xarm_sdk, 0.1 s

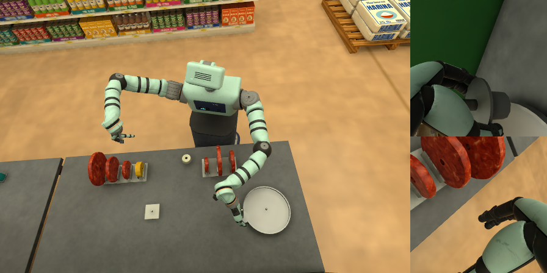R 456 -397 1065, -36 31 -88, 20 -90 -39, 81, tips 13 -10 103, 18 89 104, 3 89 105. L 706 275 924, -19 46 -87, -93 -38 0, 42, tips 13 -16 104, 21 -77 106, 6 -64 105. Base. Camera 935 207 2051, -49 -16 -86, -21 98 -6
right.set_servo_cartesian([456.2, -396.5, 1064.7, -155.9, 15.4, 19.1])
right.set_gripper_position(850)
right.move_thumb(12.7, -10.3, 103.3)
right.move_index(17.8, 89.0, 104.3)
right.move_middle(3.4, 89.5, 105.3)
left.set_servo_cartesian([706.2, 274.6, 923.8, 179.9, 29.9, -67.9])
left.set_gripper_position(445)
left.move_thumb(13.4, -15.8, 104.2)
left.move_index(20.8, -77.3, 106.5)
left.move_middle(5.6, -63.8, 104.9)
base.move(0.0, 0.0, 0.0)

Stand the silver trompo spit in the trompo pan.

right.set_servo_cartesian([455.9, -396.5, 1064.9, -156.0, 15.4, 19.1])
right.move_thumb(12.6, -10.2, 103.3)
left.set_servo_cartesian([691.3, 319.7, 909.9, 180.0, 29.8, -55.7])
left.set_gripper_position(284)
left.move_thumb(12.9, -27.6, 101.9)
left.move_index(20.8, -76.6, 106.6)
left.move_middle(5.3, -54.9, 102.7)
